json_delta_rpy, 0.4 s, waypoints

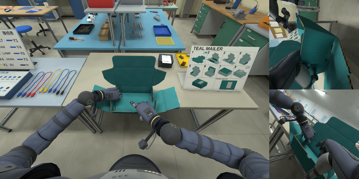R 384 5 85, 41 31 -86, 68 51 52, 72, tips 15 -12 123, 15 106 124, 6 44 75, -10 40 66, -22 39 60. L 532 142 47, 78 -1 -63, 2 100 2, 0, tips 16 -36 106, 19 -50 108, 6 -45 63, -10 -43 56, -22 -42 51. Base. Head 2 50. Camera 124 3 586, 64 3 -77, 4 -100 0

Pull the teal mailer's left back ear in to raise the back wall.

{"right": {"position": {"x": 1.9, "y": -0.5, "z": -0.5}, "rotation": {"roll": -0.2, "pitch": 0.3, "yaw": 0.1}, "thumb": {"thumb_x": 0.0, "thumb_y": 0.0, "thumb_z": 0.1}, "index": {"index_x": -0.1, "index_y": -0.6, "index_z": 0.1}, "middle": {"middle_x": 0.2, "middle_y": 0.1, "middle_z": 0.2}, "little": {"little_x": 0.2, "little_y": 0.0, "little_z": 0.1}}, "left": {"position": {"x": 6.3, "y": 0.6, "z": -1.8}, "rotation": {"roll": 0.5, "pitch": 4.3, "yaw": -0.1}, "thumb": {"thumb_x": 4.5, "thumb_y": -21.7, "thumb_z": -14.8}, "index": {"index_x": 5.3, "index_y": 18.9, "index_z": -16.7}, "middle": {"middle_x": -0.1, "middle_y": 0.0, "middle_z": -0.1}, "ring": {"ring_x": -0.2, "ring_y": -0.3, "ring_z": -0.2}, "little": {"little_x": 0.4, "little_y": 0.0, "little_z": 0.0}}, "base": {"forward": 0.1, "left": 0.0, "turn_left": 0.0}}
